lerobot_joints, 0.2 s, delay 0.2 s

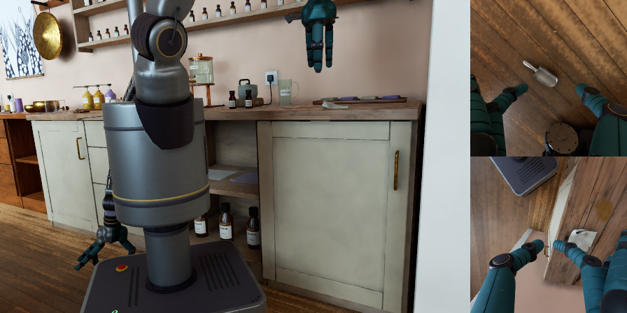R joints -23 25 -3 100 -19 64 -29, 616 -51 1074, -1 0 -100, 52 86 0, 21, tips 0 -26 232, 37 163 208, 0 23 235, -37 156 213. L joints 110 99 -12 77 152 26 -76, -285 487 135, -12 9 -99, 99 -1 -12, 120, tips 0 84 232, 37 -164 207, 0 -64 234, -37 -163 208. Torso joints 13. Camera -14 -1203 992, 24 95 -20, 97 -25 -5
{"right_j1.pos": -23.0, "right_j2.pos": 24.8, "right_j3.pos": -2.6, "right_j4.pos": 99.5, "right_j5.pos": -19.1, "right_j6.pos": 64.4, "right_j7.pos": -28.7, "right_grip.pos": 11, "right_thumb_x.pos": 0.0, "right_thumb_y.pos": -26.2, "right_thumb_z.pos": 231.8, "right_index_x.pos": 36.8, "right_index_y.pos": 163.2, "right_index_z.pos": 207.6, "right_middle_x.pos": 0.0, "right_middle_y.pos": 23.4, "right_middle_z.pos": 234.8, "right_ring_x.pos": -36.8, "right_ring_y.pos": 156.5, "right_ring_z.pos": 213.4, "left_j1.pos": 109.6, "left_j2.pos": 99.3, "left_j3.pos": -12.4, "left_j4.pos": 77.2, "left_j5.pos": 152.4, "left_j6.pos": 26.3, "left_j7.pos": -76.4, "left_grip.pos": 60, "left_thumb_x.pos": 0.0, "left_thumb_y.pos": 83.9, "left_thumb_z.pos": 231.8, "left_index_x.pos": 36.8, "left_index_y.pos": -164.4, "left_index_z.pos": 206.5, "left_middle_x.pos": 0.0, "left_middle_y.pos": -64.4, "left_middle_z.pos": 234.3, "left_ring_x.pos": -36.8, "left_ring_y.pos": -162.6, "left_ring_z.pos": 208.2, "t1.pos": 13.1}

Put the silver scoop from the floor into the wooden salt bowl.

{"right_j1.pos": -23.0, "right_j2.pos": 24.8, "right_j3.pos": -2.6, "right_j4.pos": 99.4, "right_j5.pos": -19.1, "right_j6.pos": 64.6, "right_j7.pos": -28.7, "right_grip.pos": 11, "right_thumb_x.pos": 0.0, "right_thumb_y.pos": -26.7, "right_thumb_z.pos": 231.8, "right_index_x.pos": 36.9, "right_index_y.pos": 164.8, "right_index_z.pos": 206.6, "right_middle_x.pos": 0.0, "right_middle_y.pos": 23.7, "right_middle_z.pos": 234.5, "right_ring_x.pos": -36.9, "right_ring_y.pos": 163.7, "right_ring_z.pos": 206.0, "left_j1.pos": 110.0, "left_j2.pos": 99.8, "left_j3.pos": -13.1, "left_j4.pos": 76.4, "left_j5.pos": 153.5, "left_j6.pos": 27.4, "left_j7.pos": -65.1, "left_grip.pos": 43, "left_thumb_x.pos": 0.0, "left_thumb_y.pos": 67.1, "left_thumb_z.pos": 231.8, "left_index_x.pos": 36.9, "left_index_y.pos": -164.4, "left_index_z.pos": 206.6, "left_middle_x.pos": 0.0, "left_middle_y.pos": -45.0, "left_middle_z.pos": 234.3, "left_ring_x.pos": -36.9, "left_ring_y.pos": -164.5, "left_ring_z.pos": 206.9, "t1.pos": 11.9}
